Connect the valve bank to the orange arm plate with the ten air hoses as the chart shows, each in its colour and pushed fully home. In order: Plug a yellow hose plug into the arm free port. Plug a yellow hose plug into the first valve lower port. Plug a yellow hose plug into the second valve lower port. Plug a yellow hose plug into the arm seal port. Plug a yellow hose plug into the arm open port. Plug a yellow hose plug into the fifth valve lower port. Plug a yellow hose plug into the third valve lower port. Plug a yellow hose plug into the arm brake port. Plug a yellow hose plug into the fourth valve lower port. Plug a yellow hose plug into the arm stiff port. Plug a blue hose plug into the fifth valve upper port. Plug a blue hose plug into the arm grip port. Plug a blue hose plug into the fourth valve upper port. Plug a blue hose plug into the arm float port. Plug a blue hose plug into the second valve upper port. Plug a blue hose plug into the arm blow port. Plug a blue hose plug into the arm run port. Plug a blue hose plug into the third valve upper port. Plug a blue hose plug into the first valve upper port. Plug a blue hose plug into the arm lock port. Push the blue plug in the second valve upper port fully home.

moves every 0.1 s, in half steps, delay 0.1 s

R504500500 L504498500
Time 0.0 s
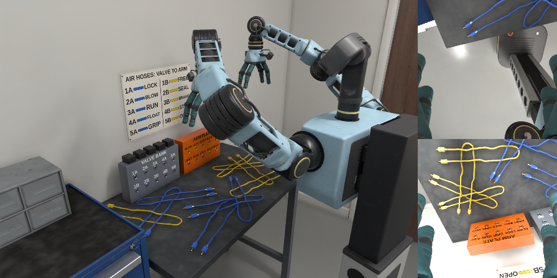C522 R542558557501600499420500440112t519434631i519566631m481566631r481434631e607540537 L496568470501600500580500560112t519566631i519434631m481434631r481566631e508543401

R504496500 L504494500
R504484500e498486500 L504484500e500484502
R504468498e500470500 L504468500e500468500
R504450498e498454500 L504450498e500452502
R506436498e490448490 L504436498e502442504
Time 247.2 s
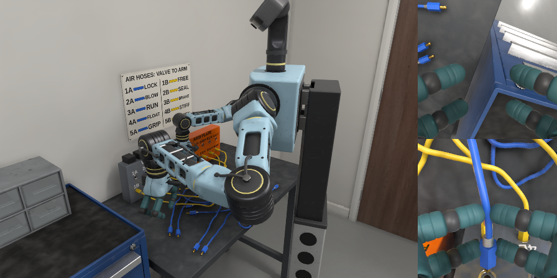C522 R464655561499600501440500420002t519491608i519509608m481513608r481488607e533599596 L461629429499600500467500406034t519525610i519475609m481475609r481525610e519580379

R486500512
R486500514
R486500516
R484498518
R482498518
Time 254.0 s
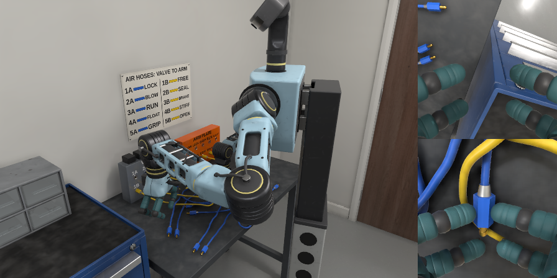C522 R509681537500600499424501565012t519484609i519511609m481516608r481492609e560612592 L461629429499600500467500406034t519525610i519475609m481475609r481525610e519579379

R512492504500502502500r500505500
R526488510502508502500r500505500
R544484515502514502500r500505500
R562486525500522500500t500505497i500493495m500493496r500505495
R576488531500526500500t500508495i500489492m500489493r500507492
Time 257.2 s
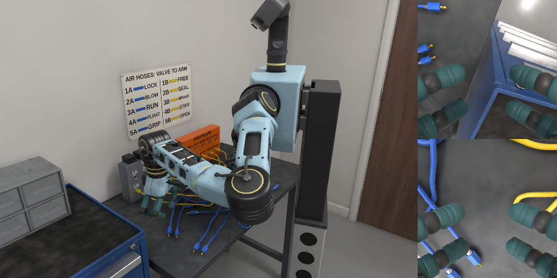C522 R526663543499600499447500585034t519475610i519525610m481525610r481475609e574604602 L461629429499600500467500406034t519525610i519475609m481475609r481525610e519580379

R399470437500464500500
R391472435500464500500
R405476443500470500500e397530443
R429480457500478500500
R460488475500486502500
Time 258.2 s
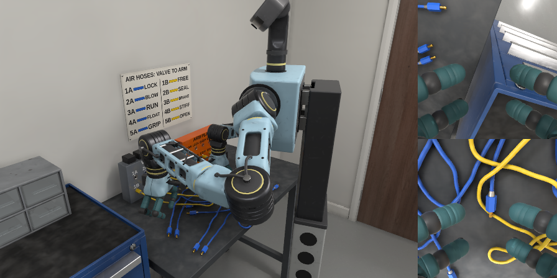C522 R504658529499600499428500569034t519475610i519525610m481525610r481475609e552613589 L461629429499600500467500406034t519525610i519475609m481475609r481525610e519580379

R504522508506508494500t500504500i500495500m500496500r500505500
R508546516512518488500
R512572524516526482500t500504500i500495500m500496500r500505500
R512588526516528482500t500503498i500497498m500496498r500503498
R510592522512520486500t500506496i500492495m500491495r500508495
R506588514508512492500t500502498i500497498m500497498r500503498
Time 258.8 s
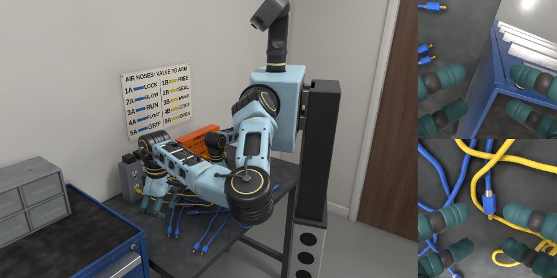C522 R505669533510599507437501578023t519480609i519519609m481520609r481481609e552615585 L461629429499600500467500406034t519525610i519475609m481475609r481525610e519580379

R504568506t500504498i500493497m500494497r500507497
R502546502t500499503i500503503m500503503r500497503
R498524498t500499502
R494510494500498502500t500498502
R492504490500496500500i500502501
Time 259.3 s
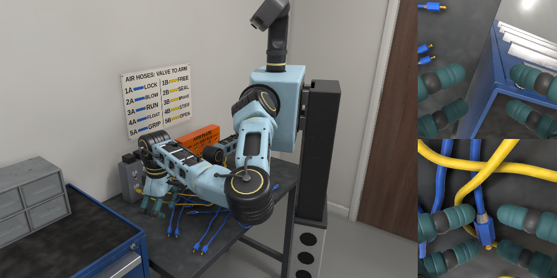C522 R505680534512599509440500580018t519483608i519517609m481518609r481483608e552617582 L461629429499600500467500406034t519525610i519475609m481475609r481525610e519580379

R490500486t500498501
R492500488
hold
hold
hold
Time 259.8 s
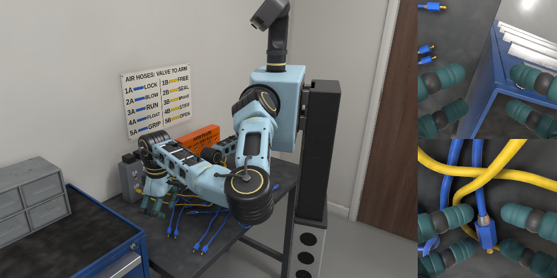C522 R504680532513599509439500579020t519482609i519518609m481519609r481482609e550617580 L461629429499600500467500406034t519525610i519475609m481475609r481525610e519580379

R502500502500500502500t500498502
hold
hold
R502502500t500499501
R502502500500498500500t500505500i500495500m500495500r500505500
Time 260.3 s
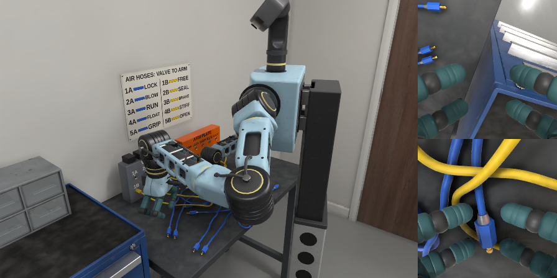C522 R503680532512599509439500579021t519481609i519518609m481519609r481482609e551617580 L461629429499600500467500406034t519525610i519475609m481475609r481525610e519580379

R502504498498494502500
R502504498498492504500t500505500i500495500m500495500r500505500
R502502498496490506500t500505500i500495500m500495500r500505500
R502502498496492504500t500505500i500495500m500499500r500505500
Rt500505500i500495500r500500499e496496508
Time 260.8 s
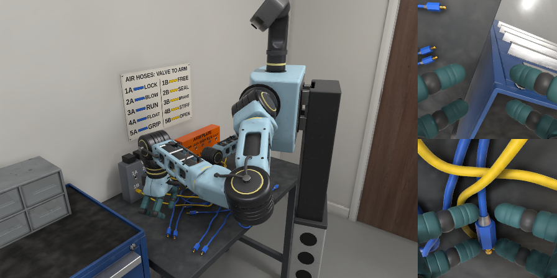C522 R503681531509599508435500576007t519488609i519511609m481514610r481487610e551617581 L461629429499600500467500406034t519525610i519475609m481475609r481525610e519580379

Rt500505500i500495500m500500499r500499499
Rt500501499i500499499m500498498r500501499
Rt500503497i500495496m500493496r500507497
Rt500504497i500494496m500492496
Ri500495497m500494497
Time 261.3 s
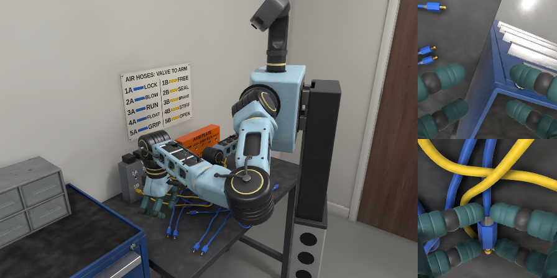C522 R503681531509599507434501575003t519490609i519509609m481513609r481488609e550616582 L461629429499600500467500406034t519525610i519475609m481475609r481525610e519580379

Rt500503498
R504494504r500505497
R510486508500504500500i500496497
R528480514500508502500
R550478521498510502500
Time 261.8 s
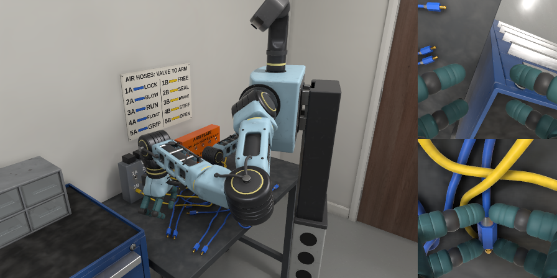C522 R504680531509599507435501576002t519491609i519509609m481513609r481489609e552616583 L461629429499600500467500406034t519525610i519475609m481475609r481525610e519580379

R572478531498514504500
R587482541496516504500
R595488547496520504500
R599494549498520504500
R599500547498520504500
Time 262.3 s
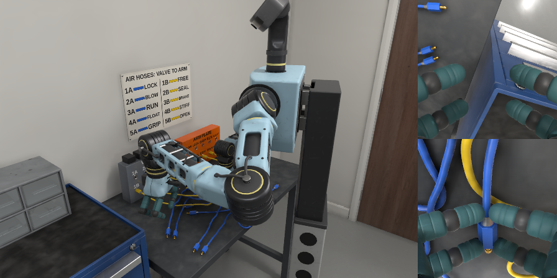C522 R519676538506600504443500582002t519491609i519509609m481513609r481489609e567611594 L461629429499600500467500406034t519525610i519475609m481475609r481525610e519580379

R597504547498520504500
R583510539498518504500
R558518527498514502500
R528522514498510500500
R498524502
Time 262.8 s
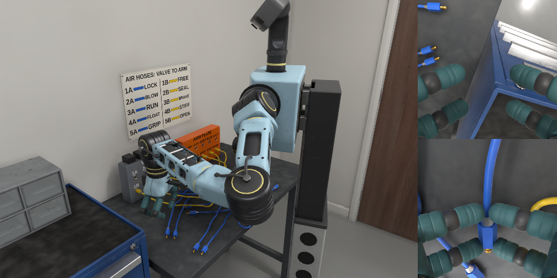C522 R534678546504600502454500589002t519491609i519509609m481512609r481489609e579603602 L461629429499600500467500406034t519525610i519475609m481475609r481525610e519580379

R486518496
R486512494m500496497
hold
hold
hold
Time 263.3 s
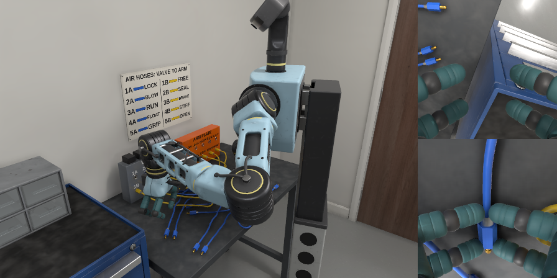C522 R533681546505600501455501589002t519491609i519509609m481512609r481489609e578605600 L461629429499600500467500406034t519525610i519475609m481475609r481525610e519580379

Ri500496498
hold
Rr500504498
Rt500499499i500500499m500499499r500501499
Rt500493500i500507500m500504500r500495500
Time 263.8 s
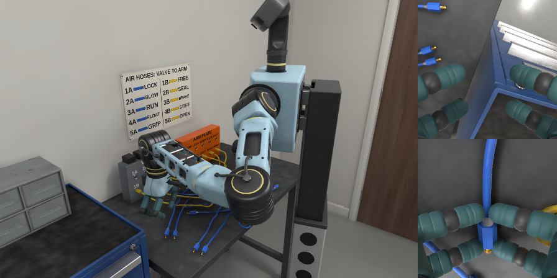C522 R533681546504600501455501589002t519491609i519509609m481512609r481489609e578605600 L461629429499600500467500406034t519525610i519475609m481475609r481525610e519580379

Rt500490500i500511500m500508500r500491500
Rt500491500i500511500m500508500r500491500
hold
Ri500503500m500502500r500497500
hold
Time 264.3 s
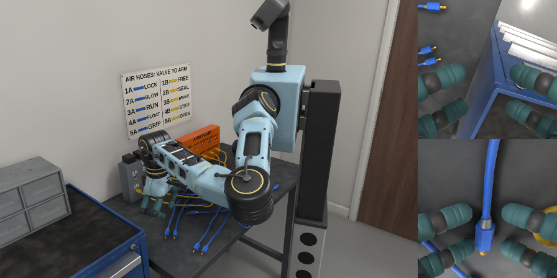C522 R533681546504600501455501589024t519480609i519520609m481521609r481479609e578605600 L461629429499600500467500406034t519525610i519475609m481475609r481525610e519580379

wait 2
R500500500500500502500
R494502498500500504500
R486502494498500506500e490502498
R478504490498500508500
R476504488496500508500
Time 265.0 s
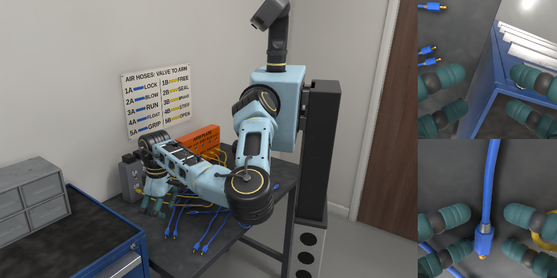C522 R531681545502600501455500589025t519479609i519521609m481521609r481479609e577606600 L461629429499600500467500406034t519525610i519475609m481475609r481525610e519580379

R484504490
R492502494498500504500
hold
hold
hold
Rt500504500i500495500m500495500r500505500
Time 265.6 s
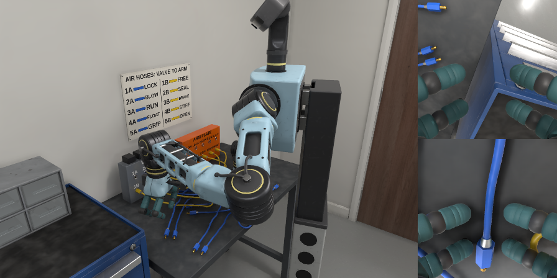C522 R528682543499600500455500589025t519480609i519521609m481521609r481479609e576606599 L461629429499600500467500406034t519525610i519475609m481475609r481525610e519580379

hold
Rt500505500
Rt500504500i500495500m500495500r500504500
Rt500504501r500504501
Rt500504501i500496501m500496501r500504501
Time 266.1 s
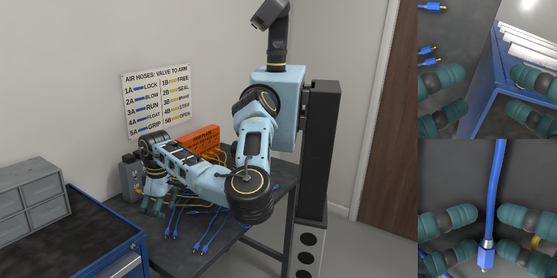C522 R528682543499600500455500589012t519486609i519514609m481514609r481485609e576606599 L461629429499600500467500406034t519525610i519475609m481475609r481525610e519580379

Rt500505500i500495500m500501500r500499500
Rt500505500i500495500
Rt500505500i500495500
Rt500505500i500495500
Rt500502498i500496497m500496498r500504498
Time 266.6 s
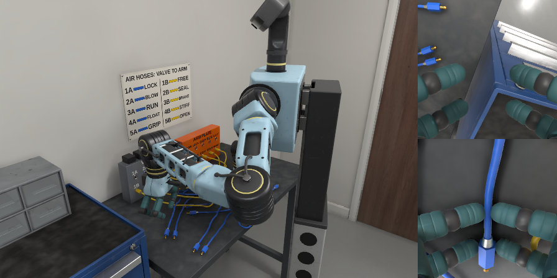C522 R528681543499600500455500589003t519491610i519510610m481515609r481484609e576606599 L461629429499600500467500406034t519525610i519475609m481475609r481525610e519579379

Rt500507494i500489491m500488493r500512493
R500498502t500511490i500483485m500483488r500517488
R500490502t500512489i500482484m500483486r500517487
R500478502t500512490
R502464500
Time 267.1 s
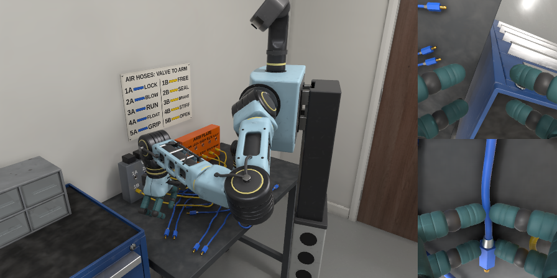C522 R528680543499600500455500589001t519492609i519509608m481512608r481488607e576606599 L461629429499600500467500406034t519525610i519475609m481475609r481525610e519580379

R504450500
R504438500
R504438500
R504446502
R502464502
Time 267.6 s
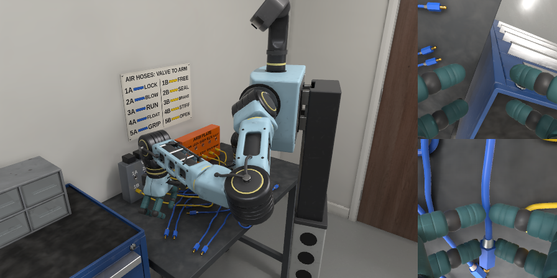C522 R528669543499600500455500589001t519492609i519509608m481512608r481488607e577604602 L461629429499600500467500406034t519525610i519475609m481475609r481525610e519580379

R502480502
hold
hold
hold
hold
R498492508500492500500
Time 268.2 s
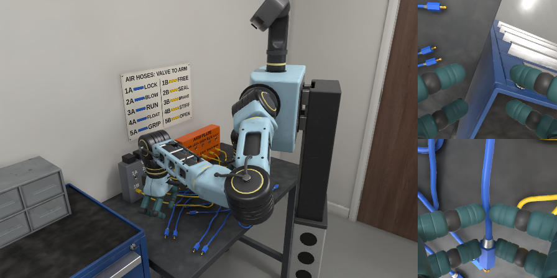C522 R528667544499600500455500589001t519492609i519509608m481512608r481488607e577603602 L461629429499600500467500406034t519525610i519475609m481475609r481525610e519580379

R492482518500480500500
R474466536498462500500
R457452553498444500500
R443440575500430500500
R439434591500422500500
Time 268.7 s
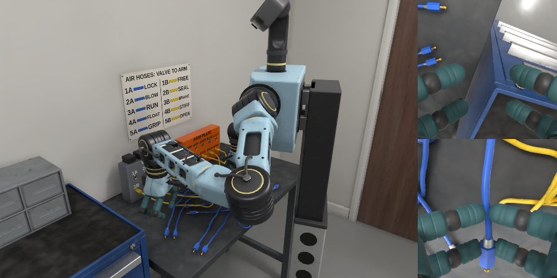C522 R522660551499600499433500574001t519492609i519509608m481512608r481488607e573597608 L461629429499600500467500406034t519525610i519475609m481475609r481525610e519580379

R451436603500420500500
R466442610500418500500
R483450608500418500500
R495456604500416500500
R503460594500416500500
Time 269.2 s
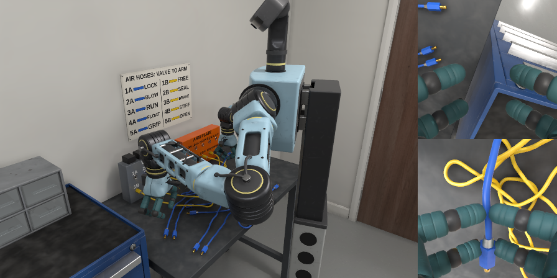C522 R515649572500600499404500527001t519492609i519509608m481512608r481488607e575579618 L461629429499600500467500406034t519525610i519475609m481475609r481525610e519580379

R509462586500416500500
R511464572500418500500
R511468562500418500500
R507472548500418500500
R501478540500418500500
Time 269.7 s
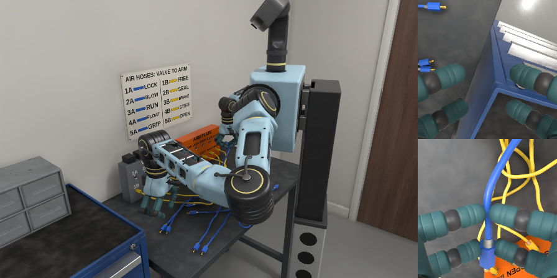C522 R517643586501600499404500471001t519492609i519509608m481512608r481488607e581563621 L461629429499600500467500406034t519525610i519475609m481475609r481525610e519580379

R485484540502420500500
R465490544502422500500
R443502553502430502500
R427514559502442502500
R427536559502458502500
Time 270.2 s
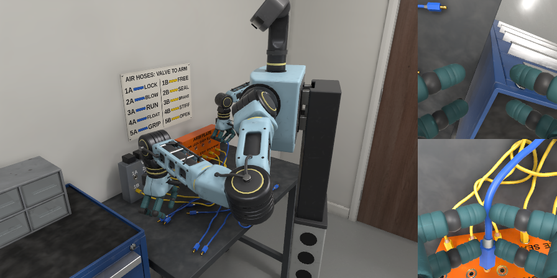C522 R509641595501600500431500428001t519492609i519509608m481512608r481488607e578566621 L461629429499600500467500406034t519525610i519475609m481475609r481525610e519580379

R437554553502470502500
R455566541
R468566526e470544490
R482552514e478526494
R490534508e486516496
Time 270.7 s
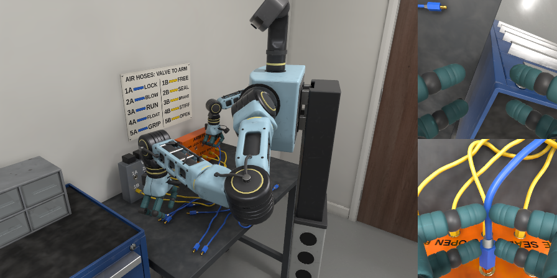C522 R499653603500600500441500419001t519492608i519509608m481512608r481488607e571577619 L461629429499600500467500406034t519525610i519475609m481475609r481525610e519580379

hold
R498508502
hold
hold
hold
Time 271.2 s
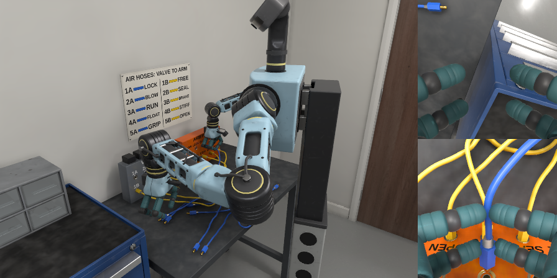C522 R498655604500600501441500419001t519492608i519509608m481512608r481488607e570578619 L461629429499600500467500406034t519525610i519475609m481475609r481525610e519580379

hold
hold
hold
R502498498
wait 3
R498498502500500502500
R494498506502502502500
R490498510
R486498510
R484498512
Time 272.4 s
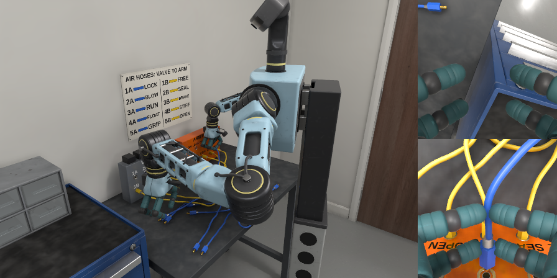C522 R497655604499600501440500420001t519492608i519509608m481512608r481488607e570579619 L461629429499600500467500406034t519525610i519475609m481475609r481525610e519580379

R484498514500500502500
R482498516
R482498518
R480498518
R482498516
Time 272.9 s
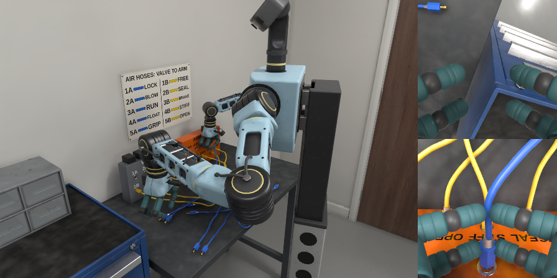C522 R494655607499600501440500420001t519492608i519509608m481512608r481488607e567580618 L462629429499600500467500406034t519525610i519475609m481475609r481525610e519580379

R484498514
hold
R496500506
R502498500
R504498500
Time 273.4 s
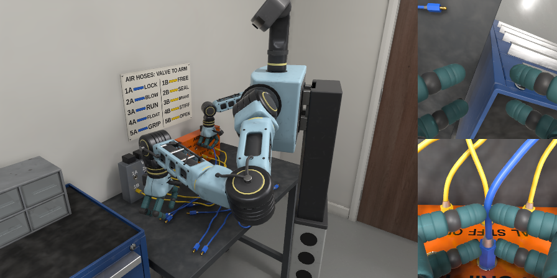C522 R493655608498600501440500420001t519492608i519509608m481512608r481488607e567580618 L462629429499600500467500406034t519525610i519475609m481475609r481525610e519580379

hold
R502498500
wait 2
Rt500509492i500486487m500486488r500513489
Rt500499497i500497495m500495495r500504496
Rt500488500i500511500m500508500r500492501
